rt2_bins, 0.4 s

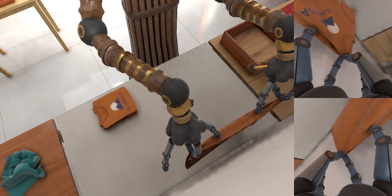R 873 -211 1126, 50 8 -86, 85 13 50, 0, tips 0 -8 179, 115 0 177, -1 11 179, -116 0 177. L 806 218 1127, 49 8 -87, -86 -14 -50, 0, tips 0 8 179, 115 0 177, 0 -11 180, -115 0 177. Base. Camera 944 -361 1855, -42 9 -90, 35 93 -7

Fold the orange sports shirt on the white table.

0 111 126 113 128 128 131 255 128 128 128 128 128 128 128 128 128 128 128 128 107 125 112 129 127 131 255 128 128 128 128 128 128 128 128 128 128 128 128 128 128 128
